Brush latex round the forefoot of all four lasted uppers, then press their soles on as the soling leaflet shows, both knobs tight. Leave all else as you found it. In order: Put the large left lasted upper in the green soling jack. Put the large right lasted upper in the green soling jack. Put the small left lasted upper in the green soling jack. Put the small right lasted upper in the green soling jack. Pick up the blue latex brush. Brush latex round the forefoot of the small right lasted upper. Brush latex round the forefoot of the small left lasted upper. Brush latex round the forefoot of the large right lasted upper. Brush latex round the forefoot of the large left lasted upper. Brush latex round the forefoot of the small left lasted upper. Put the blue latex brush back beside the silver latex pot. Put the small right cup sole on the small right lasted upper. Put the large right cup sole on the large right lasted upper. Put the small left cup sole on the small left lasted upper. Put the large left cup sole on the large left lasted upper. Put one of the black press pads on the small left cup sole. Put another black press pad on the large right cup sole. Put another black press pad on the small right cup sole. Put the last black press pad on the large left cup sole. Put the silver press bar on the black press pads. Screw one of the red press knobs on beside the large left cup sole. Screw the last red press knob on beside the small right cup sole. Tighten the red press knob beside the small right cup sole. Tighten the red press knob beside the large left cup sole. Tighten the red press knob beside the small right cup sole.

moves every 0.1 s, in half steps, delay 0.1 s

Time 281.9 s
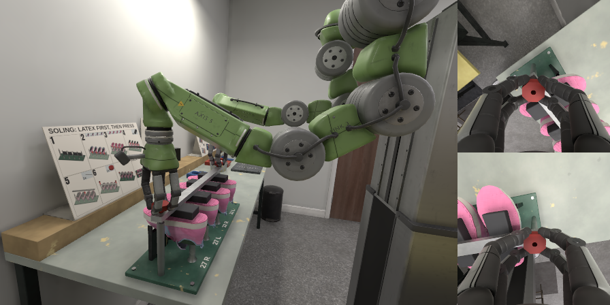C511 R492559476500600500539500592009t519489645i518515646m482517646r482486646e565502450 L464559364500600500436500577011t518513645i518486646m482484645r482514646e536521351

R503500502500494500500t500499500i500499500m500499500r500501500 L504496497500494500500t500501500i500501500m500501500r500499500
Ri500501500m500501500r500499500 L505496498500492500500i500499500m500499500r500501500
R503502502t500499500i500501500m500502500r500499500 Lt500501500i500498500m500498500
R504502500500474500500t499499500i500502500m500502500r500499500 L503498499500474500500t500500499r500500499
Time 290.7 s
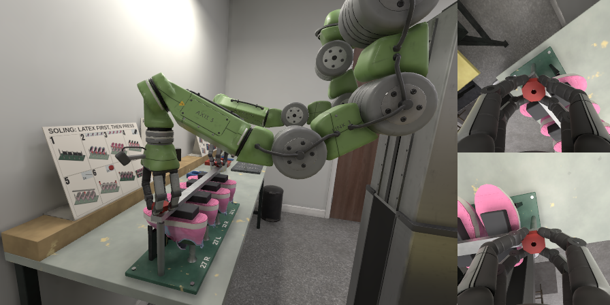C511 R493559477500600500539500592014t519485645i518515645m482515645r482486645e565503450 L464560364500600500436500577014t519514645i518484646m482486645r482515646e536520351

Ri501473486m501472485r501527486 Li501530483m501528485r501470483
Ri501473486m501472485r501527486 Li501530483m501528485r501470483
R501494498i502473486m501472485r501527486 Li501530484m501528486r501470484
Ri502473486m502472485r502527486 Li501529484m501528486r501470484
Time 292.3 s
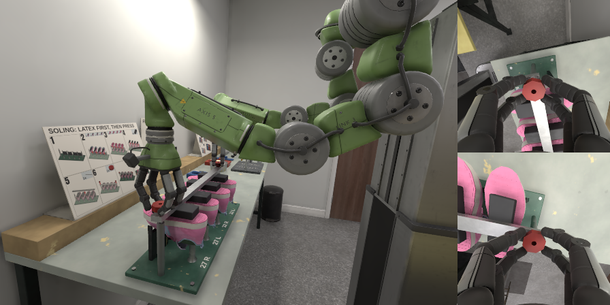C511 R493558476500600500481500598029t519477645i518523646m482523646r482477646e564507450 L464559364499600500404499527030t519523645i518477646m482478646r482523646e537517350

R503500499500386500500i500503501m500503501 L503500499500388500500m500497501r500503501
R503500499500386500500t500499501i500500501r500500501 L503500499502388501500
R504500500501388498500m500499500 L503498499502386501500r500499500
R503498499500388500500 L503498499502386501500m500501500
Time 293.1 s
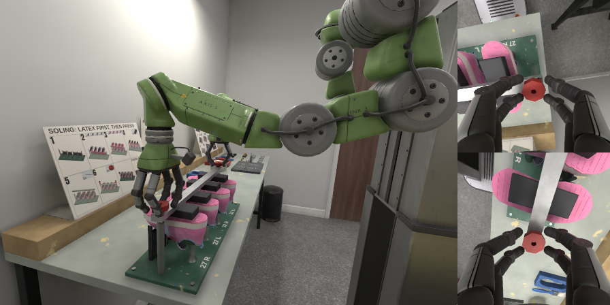C511 R493559476500600500402500478034t518475647i518525647m482525646r482475647e564513450 L464559364500600500476500403033t518525646i518475646m482475647r482526647e539509350

R500498500500386500500 L503498499500386500500
R503500499500386500500 L503498499502386501500
R503498499500388500500 L503498499502388501500
R503498499501388498500 L503500499500388500500
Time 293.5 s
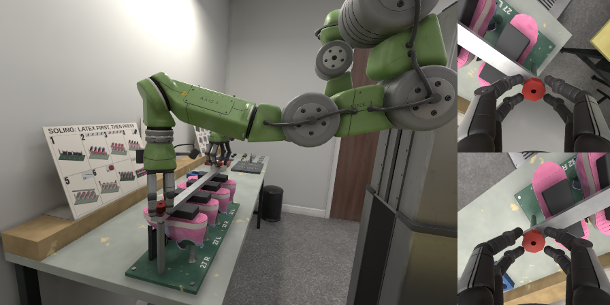C511 R493559476500600500448500414034t518475647i518525647m482525646r482475647e563516451 L464559364500600500554501416033t518525646i518475646m482475647r482526647e540504350

R503498499501388498500 L503498499500388500500
R501500498500388500500 L502498501500388500500
R501500498500388500500 L503498499500388500500
R502498501500388500500 L503500499500386500500
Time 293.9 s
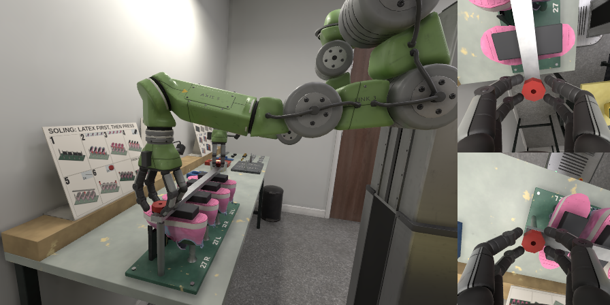C511 R492559476500600500525500403034t518475647i518525647m482525646r482475647e562519451 L464559364500600500598500480033t518525646i518475646m482475647r482526647e540500350

R503498499500388500500 L503498499502386501500
R503498499500388500500 L503498499502388501500
R503500499501388498500e504478497 L501498498500388500500e493558501
R502498501500388500500 L501500498500388500500
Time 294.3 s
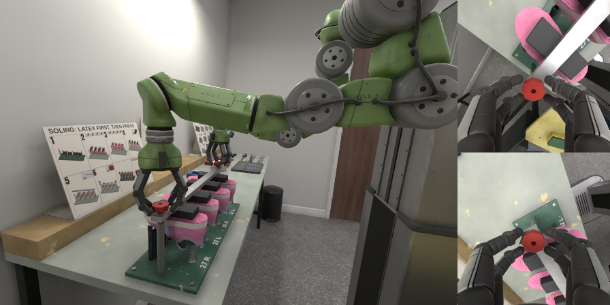C511 R492559476500600500587500450034t518475647i518525647m482525646r482475647e561520451 L464559364500600500583500556033t518525646i518475646m482475647r482526647e540503350

R503498499500388500500e503486499 L501500498500386500500e497528501
R503498499500388500500 L503498499500386500500
R503500499500388500500 L503498499500388500500
R502498501502410501500 L503498499500412500500
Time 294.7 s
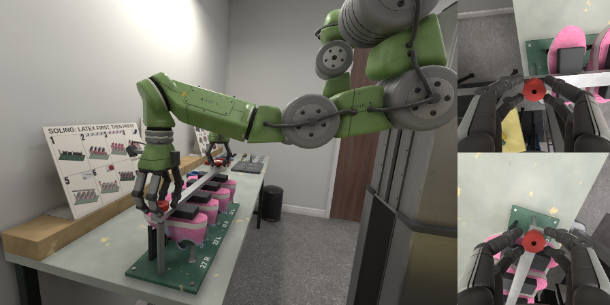C511 R493559476500600500596500528034t518475647i518525647m482525646r482475647e562519451 L464559364500600500517500599033t518525646i518475646m482475647r482526647e540505350

R502498501502454501500 L503500499500454500500
hold
L502498501
hold
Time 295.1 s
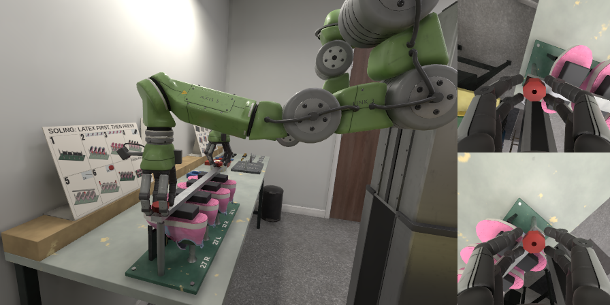C511 R492559477500600501588500547034t518475647i518525647m482525646r482475647e561520451 L464559364500600500496500600033t518525646i518475646m482475647r482526647e540503350

hold
hold
R503500499
R503502499
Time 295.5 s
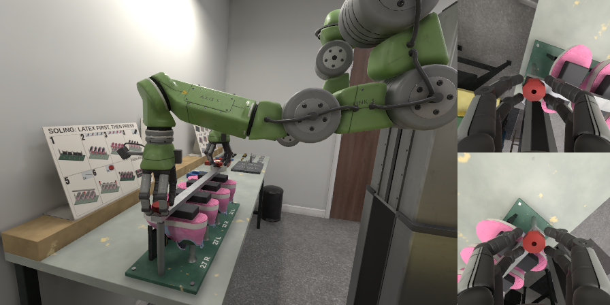C511 R492559477500600501589500546034t518475647i518525647m482525646r482475647e561520451 L464559364500600500497500600033t518525646i518475646m482475647r482526647e540503350

hold
R503498499
hold
Rt500503500i500497500m500498500r500503500 Lt500498500i500502500m500503500r500497500
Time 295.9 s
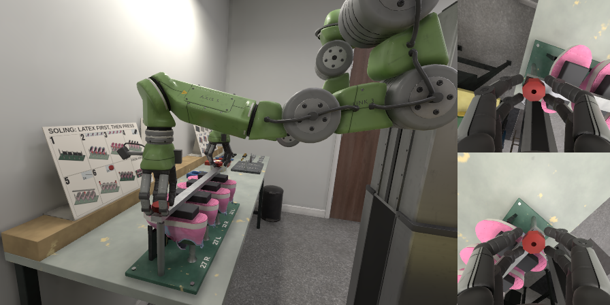C511 R493559477500600501589500546034t518475647i518525647m482525646r482475647e562520451 L464559364500600500497500600033t518525646i518475646m482475647r482526647e540503350

R503500499498502499500t500505500i500495500m500495500r500506500 L503500499500502500500t500496500i500504500m500505500r500495500
Rt500505500i500495500 L503500499500504500500i500504500m500505500r500495500
R503498499497502501500t500505500i500495500m500495500r500506500 Lt500496501i500504501m500505500r500495500
Rt500505500i500495500m500495500r500506500 L503498499t500496501i500504501m500505500r500495500
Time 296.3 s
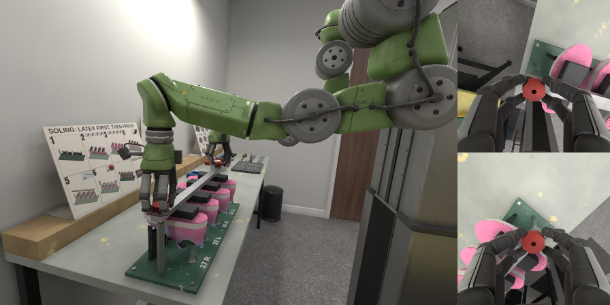C511 R493559476500600499589500545023t518481647i518520647m482521646r482481647e562520451 L464559364500600500498500600025t518520646i518479647m482480647r482521647e540503350

Rt500505500i500495500m500495500r500506500 Lt500496500i500505500m500505500r500495500
Rt500500499i500498500m500495500r500501500 Lt500494500i500506500m500505500r500495500
Rt500499499i500500499m500495500 Lt500499500i500506500m500501500r500499500
R503500499500508500500t500510497i500487495m500489496r500514495 L503498499500508500500t500495498i500508497m500508497r500492497
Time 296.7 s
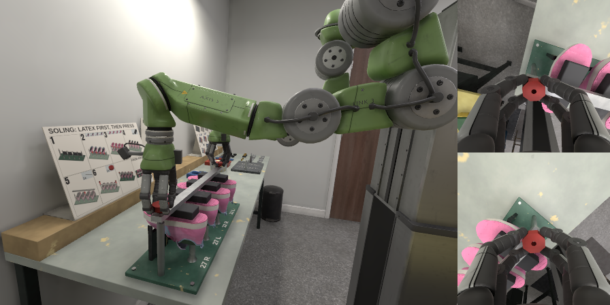C511 R493559476500600499589500545021t518481647i518518647m482517647r482483647e562520451 L464559364500600500498500600019t518518648i518483648m482483647r482517647e540503350

R500500500500542500500t500519493i500476489m500479490r500526488 L503500499500542500500t500486494i500520491m500520491r500480491
R500500500501580498500t500519493m500479490r500526488 L503500499500580500500t500479490i500528485m500528486r500471486
R503498499501604498500t500517492i500476489m500477489r500525488 L503498499500604500500t500483493i500523489m500521490r500477490
R503498499500610500500t500519491i500473487m500474487r500527486 L503498499500612500500t500482492i500525488m500523489r500475488
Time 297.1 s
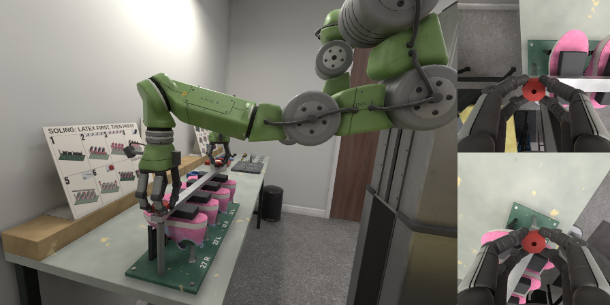C511 R493559476501600499600499499015t519485646i518516646m482515646r482486646e562518451 L464560364500600500544500590015t519516646i518485646m482487646r482515646e540505350

R503498499502612501500t499521490i500470485m500471485r500529484 L503496499500612500500t499481491i500528486m500526487r500472486
R504498500500612500500t499521490i500468484m500470484r500531483 L503496499500612500500t499479490i500531483m500529485r500469484
R503498499500612500500 L503498499500614500500
R503498499500612500500i500469484 L503498499500614500500r500470484
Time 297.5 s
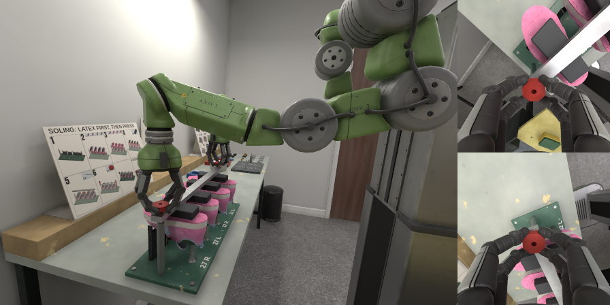C511 R492559477500600499570500428014t519486646i518515646m482515646r482487646e563514451 L464560364500600500595500531014t519515646i518485646m482487646r482515646e539508350

R503498499500614500500 L503496499500614500500
R503498499500612500500 L503496499500612500500
R503498499500614500500 L504496500500614500500
R503498499500614500500 L504496500500614500500
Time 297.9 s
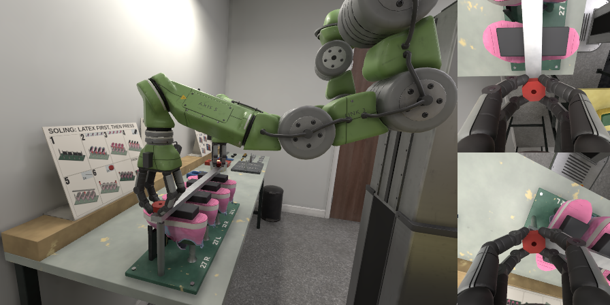C511 R492559477500600500497500400014t519486646i518515646m482515646r482487646e564509450 L464560364500600500588500453014t519514646i518484646m482487646r482514646e539512350

R503498499500612500500 L504498500500612500500
R503498499500612500500 L504498500500612500500
R504498497500612500500 L504496500500614500500
R503498499500612500500 L504496500500614500500
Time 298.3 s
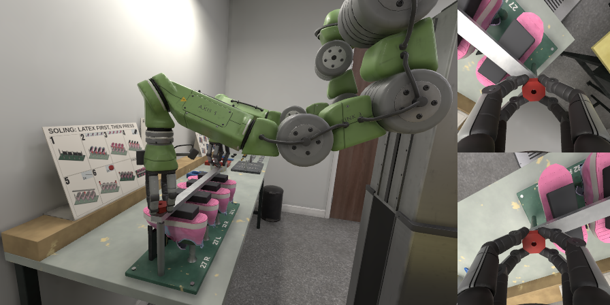C511 R493559477500600500426500433014t519486646i518515646m482515646r482487646e565505450 L464560364500600500527500404014t519514646i518485646m482487646r482515646e538515350

R503498499499614502500 L504498500500614500500
R503498499499612502500 L505498498498612499500
R501498498500612500500 L504496497498614499500
R501498498500612500500 L504498497498612499500
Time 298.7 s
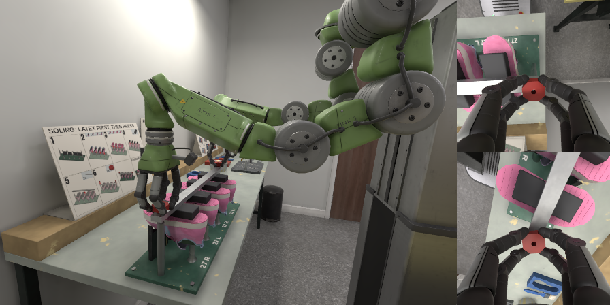C511 R493560477500600500400500506014t519486646i518515646m482514646r482487646e565501450 L464560364500600500450500414014t519514646i518485646m482487646r482515646e537518350

R501498498500614500500 L504498497500612500500
R501498498500614500500 L504496497500614500500
R501498498500612500500 L504496497500614500500
R501498498500612500500 L504496497500612500500
